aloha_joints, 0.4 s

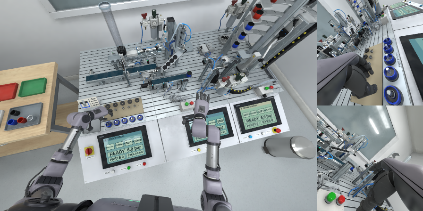R joints -9 6 115 164 35 -167, 523 -217 210, 56 -21 -80, 82 -2 57, 96, tips 15 -12 123, 26 105 124, 5 106 125, -16 106 122, -40 102 103. L joints -12 39 98 65 -55 -46, 395 405 77, 2 -2 -100, -76 65 -3, 28, tips 15 -25 124, 22 -68 125, 5 -68 125, -11 -40 66, -27 -38 59. Torso joints 599. Base. Camera 216 6 886, 36 4 -93, 11 -99 0
[-0.204, 0.677, 1.703, 1.131, -0.954, -0.795, 0.29, 0.015, -0.025, 0.124, 0.022, -0.068, 0.125, 0.005, -0.068, 0.125, -0.011, -0.040, 0.066, -0.027, -0.038, 0.059, -0.153, 0.097, 1.999, 2.854, 0.615, -2.923, 1.00, 0.015, -0.012, 0.123, 0.026, 0.105, 0.124, 0.005, 0.106, 0.125, -0.016, 0.106, 0.122, -0.040, 0.102, 0.103, 0.599, 0.000, 0.000, 0.000]

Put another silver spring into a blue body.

[0.050, 0.520, 1.484, 1.023, -1.079, -0.884, 0.30, 0.015, -0.025, 0.124, 0.022, -0.068, 0.125, 0.005, -0.068, 0.125, -0.011, -0.040, 0.066, -0.027, -0.038, 0.060, -0.154, 0.098, 1.999, 2.856, 0.615, -2.923, 1.00, 0.015, -0.012, 0.123, 0.026, 0.105, 0.124, 0.005, 0.106, 0.125, -0.016, 0.106, 0.122, -0.040, 0.102, 0.103, 0.599, 0.000, 0.000, 0.000]
